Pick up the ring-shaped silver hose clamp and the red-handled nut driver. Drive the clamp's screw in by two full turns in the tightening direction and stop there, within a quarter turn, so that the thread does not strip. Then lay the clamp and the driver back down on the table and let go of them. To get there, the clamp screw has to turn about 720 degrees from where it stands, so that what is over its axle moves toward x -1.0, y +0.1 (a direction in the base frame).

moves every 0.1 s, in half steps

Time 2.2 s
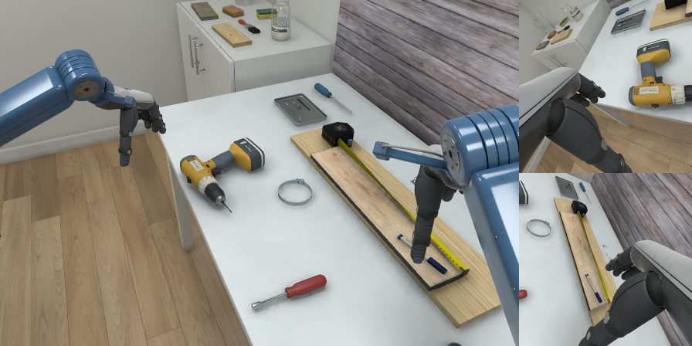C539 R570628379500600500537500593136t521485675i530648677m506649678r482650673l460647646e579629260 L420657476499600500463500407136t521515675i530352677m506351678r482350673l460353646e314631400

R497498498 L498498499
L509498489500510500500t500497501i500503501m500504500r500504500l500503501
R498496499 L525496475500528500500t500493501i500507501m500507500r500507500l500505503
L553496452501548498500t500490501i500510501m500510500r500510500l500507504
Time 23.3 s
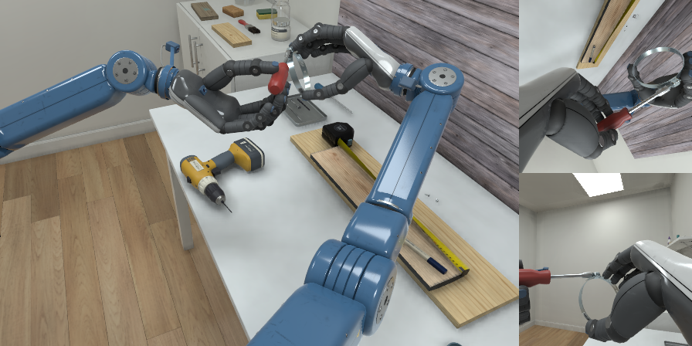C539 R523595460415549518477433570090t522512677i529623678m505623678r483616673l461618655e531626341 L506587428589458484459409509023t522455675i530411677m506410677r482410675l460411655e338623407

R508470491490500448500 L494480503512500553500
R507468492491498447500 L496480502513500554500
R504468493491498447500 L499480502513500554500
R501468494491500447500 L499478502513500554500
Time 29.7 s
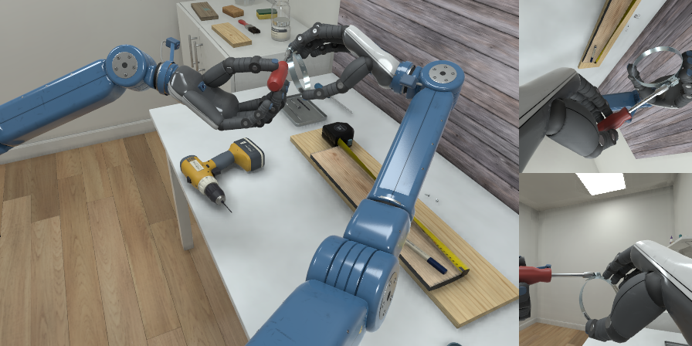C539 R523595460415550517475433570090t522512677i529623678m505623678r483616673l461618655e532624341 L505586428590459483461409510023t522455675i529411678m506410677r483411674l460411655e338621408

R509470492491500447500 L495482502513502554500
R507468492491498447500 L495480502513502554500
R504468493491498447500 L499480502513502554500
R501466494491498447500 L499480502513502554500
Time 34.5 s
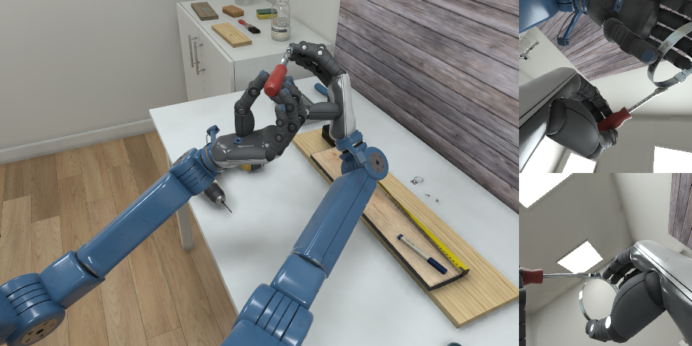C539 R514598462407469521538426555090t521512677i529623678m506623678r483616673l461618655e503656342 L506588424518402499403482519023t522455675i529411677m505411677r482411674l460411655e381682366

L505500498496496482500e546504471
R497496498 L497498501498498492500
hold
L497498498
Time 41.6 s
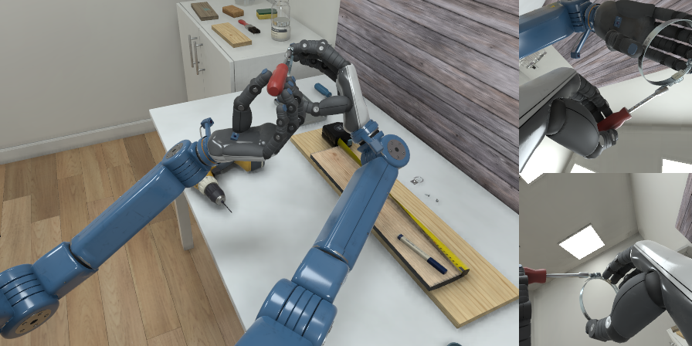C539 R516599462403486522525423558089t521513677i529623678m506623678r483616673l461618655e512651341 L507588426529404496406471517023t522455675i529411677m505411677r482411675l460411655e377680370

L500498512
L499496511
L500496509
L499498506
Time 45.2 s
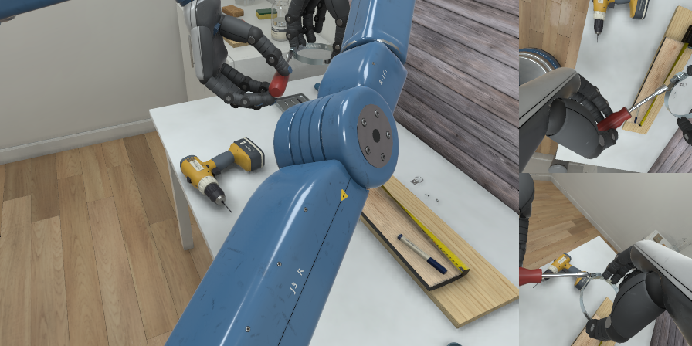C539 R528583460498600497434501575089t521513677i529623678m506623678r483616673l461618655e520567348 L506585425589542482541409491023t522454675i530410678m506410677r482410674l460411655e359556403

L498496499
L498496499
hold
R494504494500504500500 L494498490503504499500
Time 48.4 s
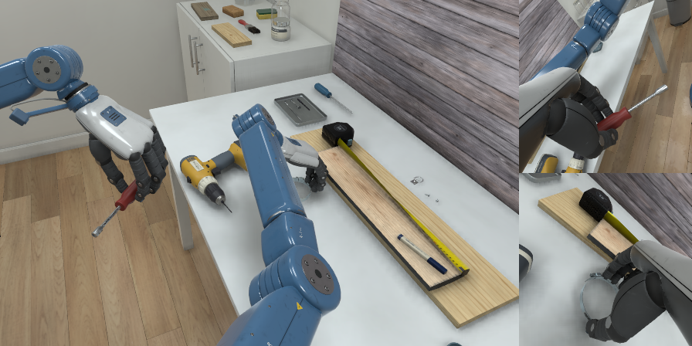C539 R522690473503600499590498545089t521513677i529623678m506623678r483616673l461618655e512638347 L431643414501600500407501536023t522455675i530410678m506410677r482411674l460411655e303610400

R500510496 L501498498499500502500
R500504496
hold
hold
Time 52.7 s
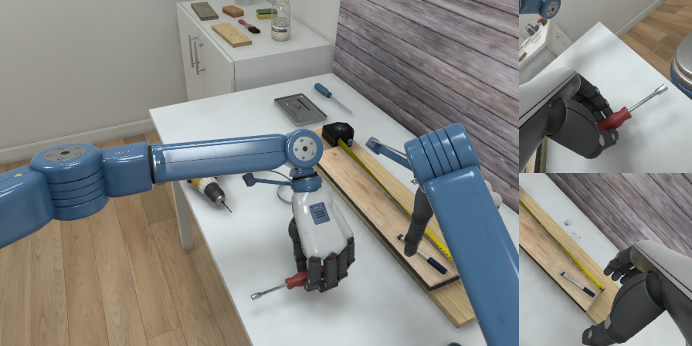C539 R583646389500600500578500562115t521498677i530634678m506634678r482635673l461636651e576633269 L525685390498600499463500593023t522455675i530410678m506410677r482411674l460411655e414617389

L497536501
L496524500
L497516498
L497510498
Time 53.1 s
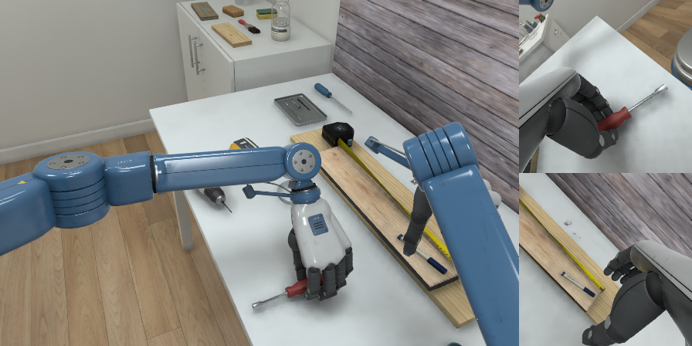C539 R583646389500600500578500562115t521498677i530634678m506634678r482635673l461636651e576633269 L525692390499600500462500593023t522455675i530410678m506410677r482411674l460411655e414620388

L497504498
R497496498 L497500498
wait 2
R498498499
hold
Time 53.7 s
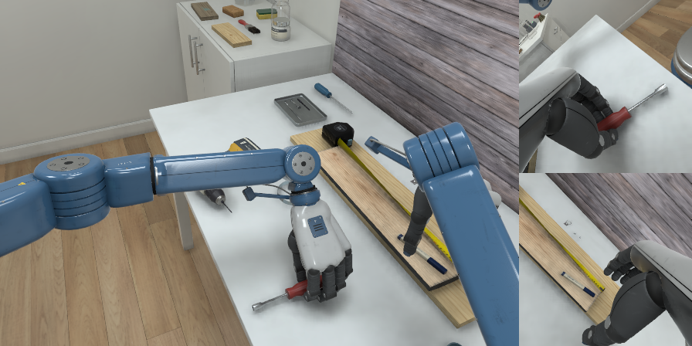C539 R583646389500600500578500562115t521498677i530634678m506634678r482635673l461636651e576633269 L525692390500600500462500593023t522455675i530410678m506410677r482411674l460411655e414621388

hold
hold
R498496499
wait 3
Lt500483495i500511497m500503499r500502499
L496498500t500499500i500501500m500501500r500501500
Lt500501500i500499500m500499500r500499500l500499500
L497496501
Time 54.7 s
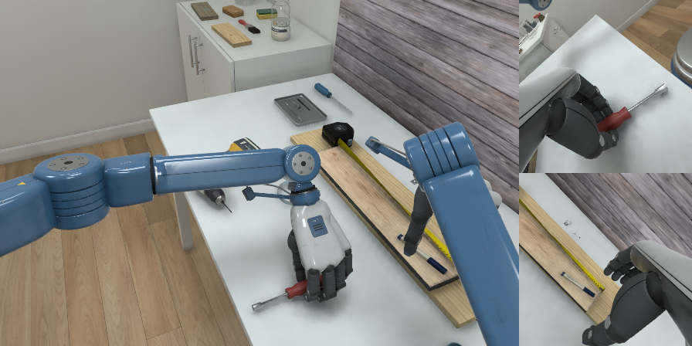C539 R583646389500600500578500562115t521498677i530634678m506634678r482635673l461636651e576633269 L525692390500600500462500593027t522457676i530409678m506409677r482410674l460411655e414621388

L498486499i500499500m500499500r500498500l500498500
L497470498t500500499m500498500r500498500l500498500
L495448497t500505500i500495500m500495500r500495500l500495500
L491428495t499510501i500492500m500491500r500490499l500489500e502462508
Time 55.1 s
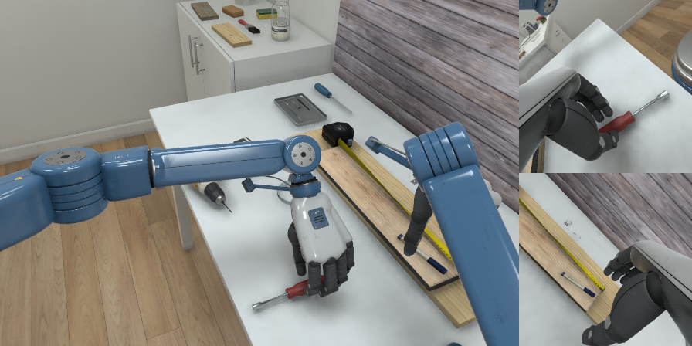C539 R583646389500600500578500562115t521498677i530634678m506634678r482635673l461636651e576633269 L524685390500600500462500593033t522460675i530405678m506405677r482406674l460406655e413618389

L486410492t499510501i500492500r500490499l500488500
L478400490
L472402484e481440521
L469412482l501499500e479436520
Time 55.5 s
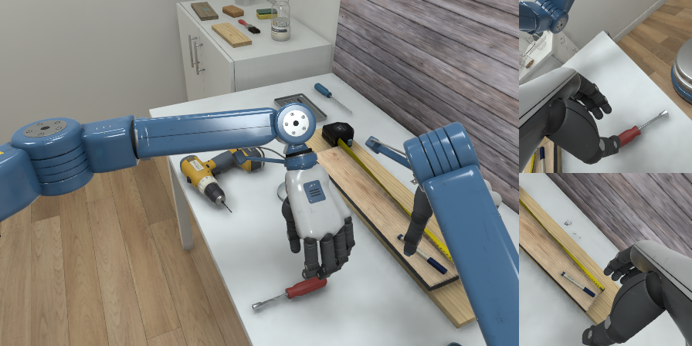C539 R583646389500600500578500562115t521498677i530634678m506634678r482635673l461636651e576633269 L520665387500600501462499593047t521468676i530399678m506399677r482398673l460396655e407607395

L468430484m500500501e479458516
L471452486
L482476492
hold
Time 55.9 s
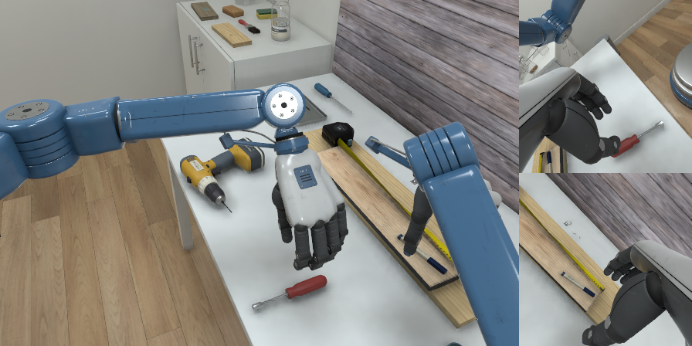C539 R583646389500600500578500562115t521498677i530634678m506634678r482635673l461636651e576633269 L516656385500600500462500593047t521468676i530399678m506399678r482398673l461395655e401600399

Lt500500501
L498498499
hold
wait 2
L494496499
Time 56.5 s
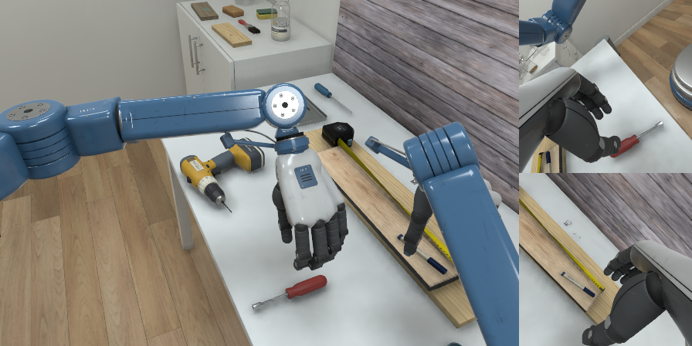C539 R583646389500600500578500562115t521498677i530634678m506634678r482635673l461636651e576633269 L516656385500600500462500593047t521468677i530399678m505399678r482398673l461395655e401600398

hold
hold
hold
hold
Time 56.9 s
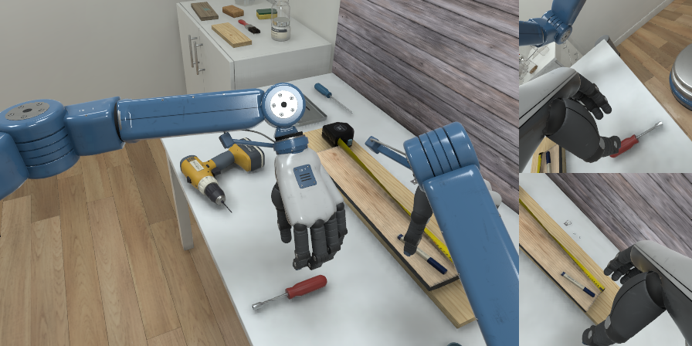C539 R583646389500600500578500562115t521498677i530634678m506634678r482635673l461636651e576633269 L515656385500600500462500593047t521468677i530399678m506399678r482398673l461395655e400600399

hold
hold
hold
hold
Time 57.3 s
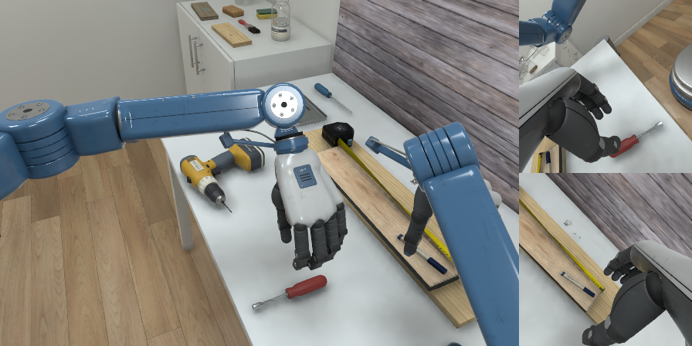C539 R583646389500600500578500562115t521498677i530634678m506634678r482635673l461636651e576633269 L515656385500600500462500593047t521468677i530399678m506399678r482398673l461395655e400600399

hold
hold
hold
hold
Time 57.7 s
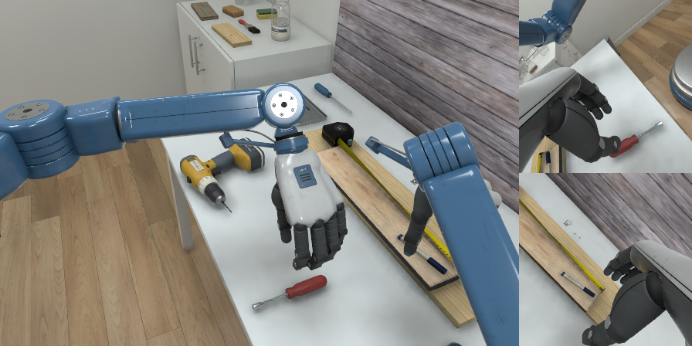C539 R583646389500600500578500562115t521498677i530634678m506634678r482635673l461636651e576633269 L515656385500600500462500593047t521468677i530399678m506399678r482398673l461395655e400600399

done
